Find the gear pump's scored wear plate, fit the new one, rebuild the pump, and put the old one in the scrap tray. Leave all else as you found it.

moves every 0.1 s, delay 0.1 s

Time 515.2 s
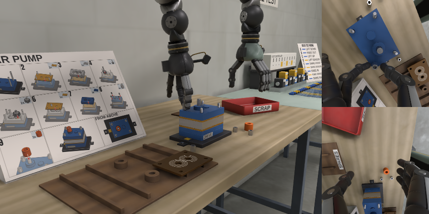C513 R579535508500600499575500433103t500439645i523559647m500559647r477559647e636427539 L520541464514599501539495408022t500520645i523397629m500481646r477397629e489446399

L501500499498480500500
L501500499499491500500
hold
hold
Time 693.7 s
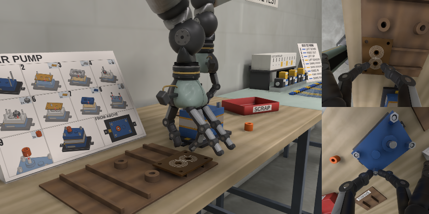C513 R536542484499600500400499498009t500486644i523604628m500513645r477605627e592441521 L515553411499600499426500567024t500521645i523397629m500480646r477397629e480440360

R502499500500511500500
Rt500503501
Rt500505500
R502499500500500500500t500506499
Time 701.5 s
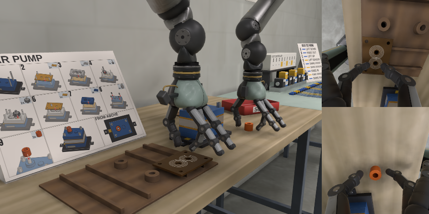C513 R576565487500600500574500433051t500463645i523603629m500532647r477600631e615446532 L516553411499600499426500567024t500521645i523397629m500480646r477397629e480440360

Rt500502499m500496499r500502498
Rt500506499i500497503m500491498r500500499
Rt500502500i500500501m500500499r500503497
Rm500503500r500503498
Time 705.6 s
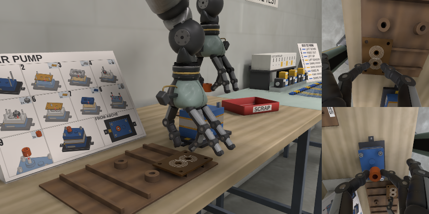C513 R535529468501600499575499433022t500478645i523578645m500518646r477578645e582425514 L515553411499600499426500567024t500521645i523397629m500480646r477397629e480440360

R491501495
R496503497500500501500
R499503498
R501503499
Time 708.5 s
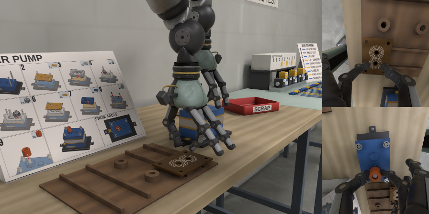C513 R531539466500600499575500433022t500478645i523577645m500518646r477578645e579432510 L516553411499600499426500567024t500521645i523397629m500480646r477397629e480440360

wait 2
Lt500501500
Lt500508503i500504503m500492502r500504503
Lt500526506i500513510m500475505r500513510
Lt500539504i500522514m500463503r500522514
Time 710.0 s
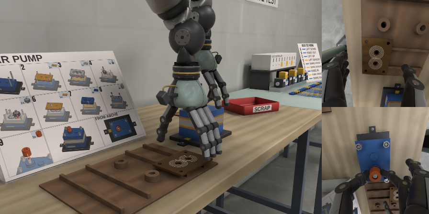C513 R531539466500600499575500433023t500478645i523577645m500519647r477578645e579432510 L516553411499600499426500567124t500572645i523430647m500430647r477430647e480440360

Rt500499500 Lt500493500i500500499m500500499r500501500
Rt500499500m500501500 Lt500494502i500503501m500502501r500502501
Rt500497500i500505498m500504500r500505498 Lt500504500i500501500m500501500r500501500
Rt500493500i500511495m500508500r500511494 Lt500501499i500504500m500504500r500504500
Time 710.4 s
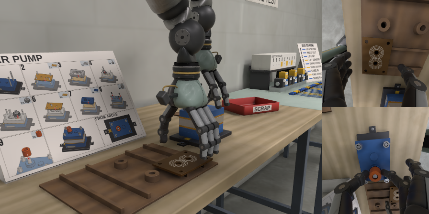C513 R531539466500600499575500433026t500476645i523577645m500520647r477578645e579432510 L516553411499600499426500567112t500564646i523436647m500435647r477435647e480440360

Rt500490500i500513493m500510500r500514492 Lt500498498i500503499r500503499
Rt500493500i500516490r500516490 Li500503499m500503499r500503499
Ri500514490r500513491 Lt500497500
Rt500499500i500511492r500509493 Lt500492502i500505501m500504501r500504501
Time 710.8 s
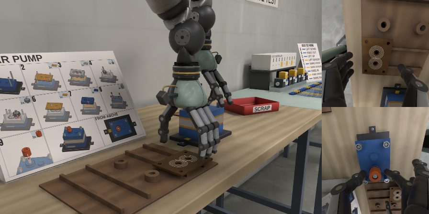C513 R531539466500600499575500433044t500468645i523594636m500530647r477595636e579432510 L516553411499600499426500567106t500563645i523440646m500440647r477440647e480440360

R501498500r500505496 Lt500479502i500511502m500510502r500511502
R501492500 Lt500500499i500499500m500499500r500499500
R501484500i500501499r500503497 Lm500497499r500497499
R502475500e500481502 Lt500509498
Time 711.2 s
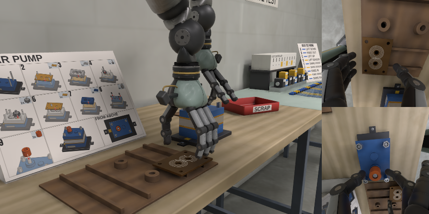C513 R531537466500600499575500433046t500468645i523602630m500531647r477601630e579430511 L516553411499600499426500567093t500554646i523445647m500444648r477444648e480440360

R504467502e504476505
R511463508
R518463514e516470514
R526470520e522467517
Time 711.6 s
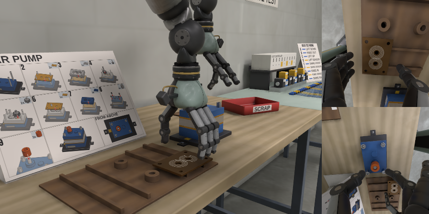C513 R534523468500600500575500433046t500468645i523602629m500531647r477602629e584418515 L515553411499600499426500567102t500560645i523441647m500440647r477441647e480440360

R533480525e529477521
R536487529
R537490533
R538496533
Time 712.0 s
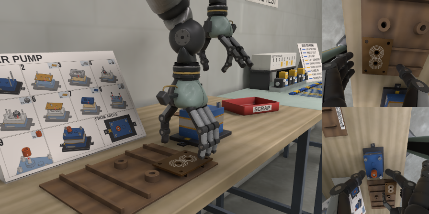C513 R548514480499600500575500433046t500468645i523602629m500531647r477602629e600411526 L516553411499600499426500567103t500560645i523441647m500440647r477441647e480440360

R539499532 L501500500
R543500534e547498519 L500505499
R543500533 L499511499500501500500
R543500533 L499515499
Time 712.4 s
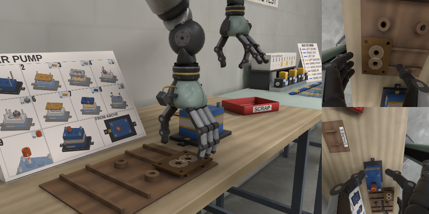C513 R565514494500600499575500433046t500468645i523602629m500531647r477602629e622410535 L515555411499600499426500567103t500561645i523441647m500440647r477441647e481441360

R541500532 L499515499500501500500
R537499529 L500512499
R533499525 L500509499
R528499520 L500507499
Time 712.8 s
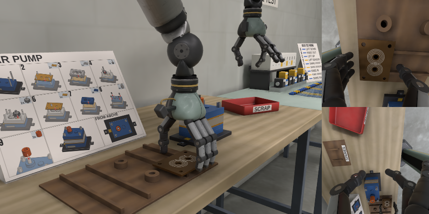C513 R582514508499600499575500433046t500468645i523602629m500531647r477602629e645412538 L515561411499600499427500568103t500561645i523441647m500440647r477441647e481445361

R522500516 L501504500
R516500512 L501502500
R511500508 L500501499
R507500505 L500501499
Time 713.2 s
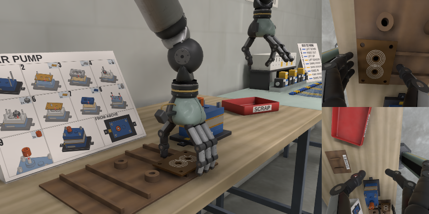C513 R591514515500600499575500433046t500468645i523602629m500531647r477602629e655414538 L515563411499600499427500568103t500561645i523441647m500440647r477441647e482445361

R504499503
R503499502
R502500500500499500500
hold
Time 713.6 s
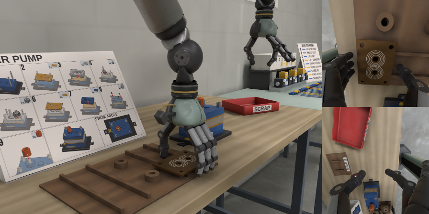C513 R593514517500600499575500434046t500468645i523602629m500531647r477602629e657414538 L515563411499600499427500568103t500561645i523441647m500440647r477441647e482446361

R501500499
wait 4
R500499498
L500499499
hold
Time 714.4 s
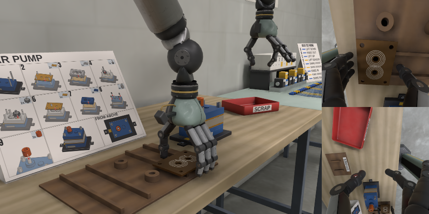C513 R593515516500600499575500434046t500468645i523602629m500531647r477602629e657414538 L515563411499600499427500568103t500561645i523441647m500440647r477441647e482446361

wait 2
Lt500495500i500504500m500504500r500504500
Lt500493500i500505500m500505500r500505500
Lt500494500i500505500m500505500r500505500
Lt500498500i500505500m500505500r500505500
Lt500499500i500505500m500505500r500505500
Lt500499500i500505500m500505500r500505500
Lt500497500i500505500m500505500r500505500
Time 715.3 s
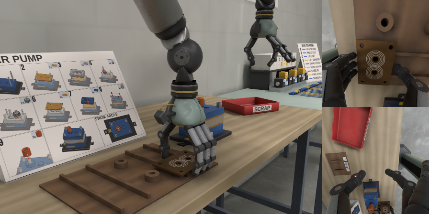C513 R593515516500600499575500434046t500468645i523602629m500531647r477602629e657414538 L515563411499600499427500568087t500555645i523450646m500450646r477450646e482446361

Lt500496500i500505500m500505500r500505500
L500500499t500496500i500501500m500505500r500501500
Lt500496500i500499500m500499500
Lt500501500i500501500m500501500r500501500
Lt500489500i500507500m500507500r500507500
Lt500476499i500514500m500514500r500514500
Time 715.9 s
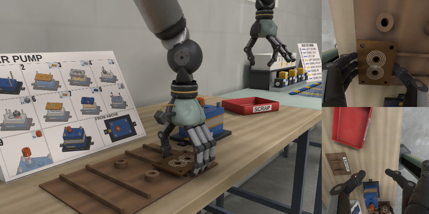C513 R593515516500600499575500434046t500468645i523602629m500531647r477602629e657414538 L515563411499600499427500568079t500550645i523453646m500453647r477454647e482446361

Lt500467496i500518499m500518499r500518499
hold
Lt500467494i500519498m500519498r500519498
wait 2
L501492499
L501483498
L501473499e496483496
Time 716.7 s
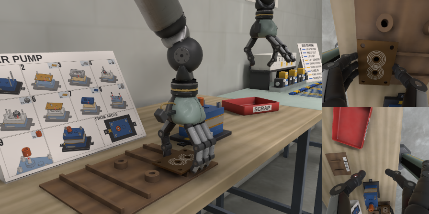C513 R593515516500600499575500434046t500468645i523602629m500531647r477602629e657414538 L515560411499600499427500568078t500549645i523454646m500454646r477454646e481444360

L502463499e496479495
L502458499e496476494
R501499499 L503456500500501500500e497475496
L507457507500504500500e497476506
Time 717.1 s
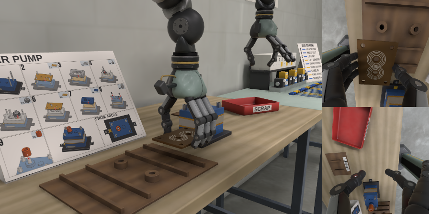C513 R593515516500600499575500434046t500468645i523602629m500531647r477602629e657414538 L515543411499600500427500569078t500549645i523454646m500454646r477454646e480434357

L510460515500508500500e497477517
L514469523500512499500
L518477530500514500500
L521487534499516500500
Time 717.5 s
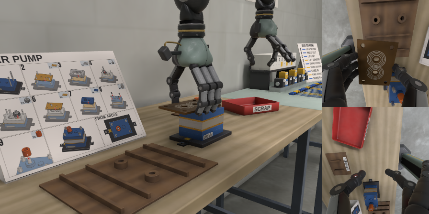C513 R593515516500600499575500434046t500468645i523602629m500531647r477602629e657414538 L521530420500600500439500580078t500549645i523454646m500454646r477454646e479426368

L523493537500518500500
L524496539500518500500
L525497539500519500500e512498550
L526497540501520500500e518498551
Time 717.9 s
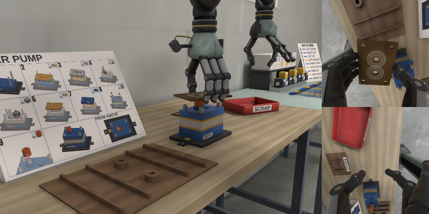C513 R593515516500600499575500434046t500468645i523602629m500531647r477602629e657414538 L532528438500600499464501593078t500549645i523454646m500454646r477454646e483426391

L527498540501519500500e520499548
L527499541501519500500e523500546
L525499539501519500500
L522499535501518500500
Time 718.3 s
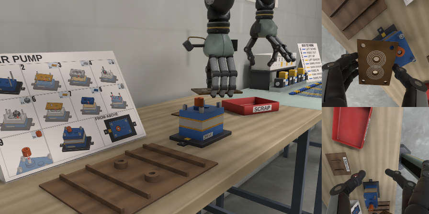C513 R593515517500600499575500434046t500468645i523602629m500531647r477602629e657414538 L543528456499600500493500600078t500549645i523454646m500454646r477454646e493426412

L520499532501516500500
L517497527501513500500
L513497520501510500500
L510497515501507500500
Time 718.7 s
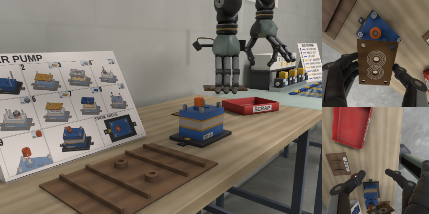C513 R593515517500600499575500434046t500468645i523602629m500531647r477602629e657414538 L551528469499600500514500599078t500549645i523454646m500454646r477454646e502426423

L506497510500505500500
L504497506500503500500
L503498503501502500500
L502499501
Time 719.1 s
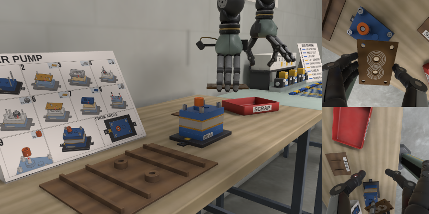C513 R593515517500600499575500434046t500468645i523602629m500531647r477602629e657414538 L553528472499600500519500598078t500549645i523454646m500454646r477454646e504425425

L501499500500501500500
L501498499
hold
hold
hold
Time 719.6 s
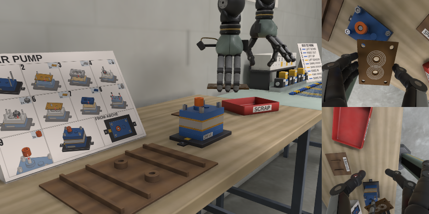C513 R593515517500600499575500434046t500468645i523602629m500531647r477602629e657414538 L554528473499600500521500598078t500549645i523454646m500454646r477454646e505426426

hold
hold
L500498498
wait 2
B500498500
B500492500
B500484500
B500475500
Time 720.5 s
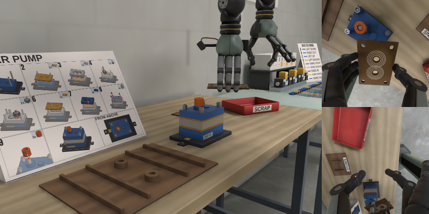C513 R594514518500600499575500434046t500468645i523602629m500531647r477602629e659414540 L555528474500600501521499598078t500549645i523454646m500454646r477454646e507426429

B500466500
B500458500
B500453500
B500450500
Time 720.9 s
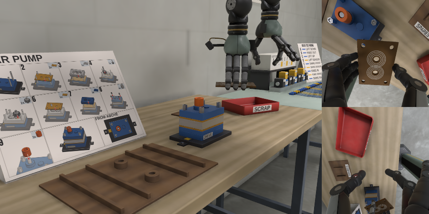C513 R605515530500600499575500434046t500468645i523602629m500531647r477602629e671414553 L565528486500600500521500598078t500549645i523454646m500454646r477454646e519426442

B500445501
B500442501
B500440500
B500441500
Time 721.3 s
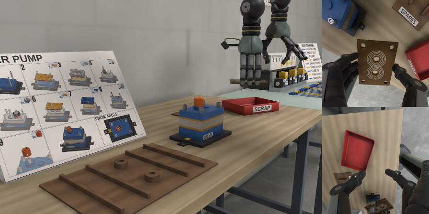C513 R621515548500600499575500434046t500468645i523602629m500531647r477602629e687414572 L581528504500600500521500598078t500549645i523454646m500454646r477454646e535426460

B500442500
B500446500
B500450500
B500454500
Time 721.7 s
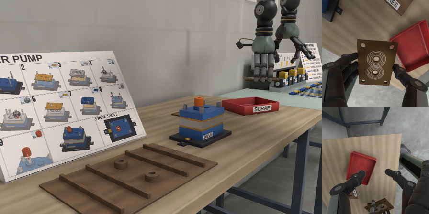C513 R638515568500600499575500434046t500468645i523602629m500531647r477602629e703414591 L599528524499600500521500598078t500549645i523454646m500454646r477454646e551426479

B500461500
B500469500
B500476500
B500484500
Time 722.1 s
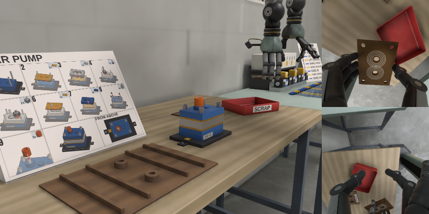C513 R648515580500600499575500434046t500468645i523602629m500531647r477602629e712414602 L609528536499600500521500598078t500549645i523454646m500454646r477454646e561426489

B500493500
hold
hold
hold
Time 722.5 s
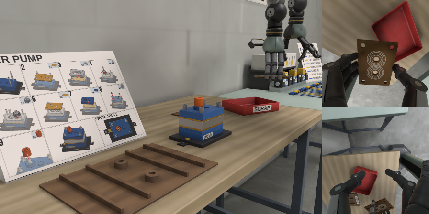C513 R650515582500600499575500434046t500468645i523602629m500531647r477602629e713414603 L611528538499600500521500598078t500549645i523454646m500454646r477454646e562426491

hold
hold
L500499501500502500500
L497500502500505500500
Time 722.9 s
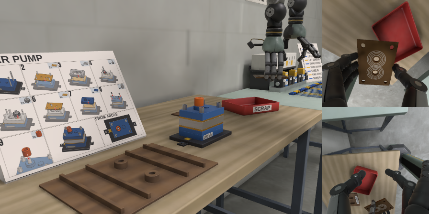C513 R650515582500600499575500434046t500468645i523602629m500531647r477602629e714414603 L611528538499600500521500598078t500549645i523454646m500454646r477454646e562426491

L495501505500509500500
L495502508500511500500
L494502511501514500500
L494503513501516500500
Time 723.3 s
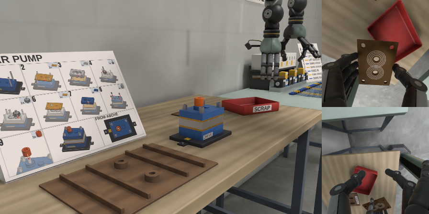C513 R650515582500600499575500434046t500468645i523602629m500531647r477602629e714414603 L609530541500600500535500594078t500549645i523454646m500454646r477454646e564425493

L493504515500517500500
L493505515500517500500
L493505515501517500500
L493505515501517501500
